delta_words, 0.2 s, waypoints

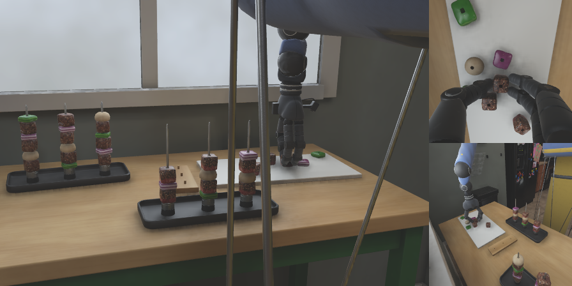R 213 372 1258, 0 100 0, 18 0 -98, 28, tips 0 -25 177, 15 25 178, -15 25 179. Camera 414, 0 26 97, 100 -2 0

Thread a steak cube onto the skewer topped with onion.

R right 0 close 16t500507497i500494498m500493498
